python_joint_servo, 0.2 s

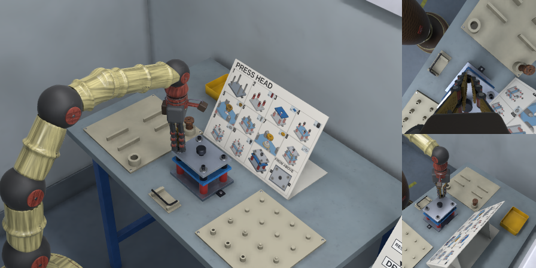R joints 5 10 21 80 0 69 -124, 623 -49 127, 0 0 -100, 87 49 0, 10. Torso joints 49. Base. Camera -514 -1050 1470, 59 47 -65, 62 -79 -1
arm.servo_j([0.082, 0.173, 0.361, 1.395, -0.003, 1.209, -2.161])
arm.gripper.move(0.010)
torso.move(0.049)
base.move(0.000, 0.000, 0.000)

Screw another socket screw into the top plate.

arm.servo_j([0.084, 0.174, 0.360, 1.394, -0.002, 1.213, -1.657])
arm.gripper.move(0.007)
